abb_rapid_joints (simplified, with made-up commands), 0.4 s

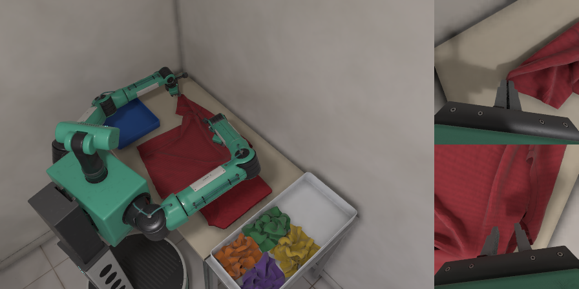R joints 99 21 -117 84 -94 60 -36, 701 -85 87, 27 1 -96, 94 21 27, 31. L joints 69 32 -62 52 60 -71 -28, 840 360 55, 36 0 -93, -66 -71 -25, 2. Torso joints 631. Base. Camera -226 -774 1543, 48 38 -79, 62 -78 0
T_ROB_R: MoveAbsJ [99.5,20.8,-116.7,84.4,-93.5,60.0,-36.2], v10, fine, tool0;
T_ROB_R: g_MoveTo 30.5;
T_ROB_L: MoveAbsJ [68.5,31.6,-61.6,52.5,59.6,-71.2,-28.0], v10, fine, tool0;
T_ROB_L: g_MoveTo 2.2;
Set_torso [631.0];
Set_base [0.0,0.0,0.0];

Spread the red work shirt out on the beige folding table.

T_ROB_R: MoveAbsJ [96.8,11.4,-116.5,76.5,-98.2,57.4,-23.4], v200, fine, tool0;
T_ROB_R: g_MoveTo 31.5;
T_ROB_L: MoveAbsJ [68.3,31.5,-61.6,52.5,59.6,-70.9,-28.1], v10, fine, tool0;
T_ROB_L: g_MoveTo 0.0;
Set_torso [633.5];
Set_base [0.2,0.0,0.0];
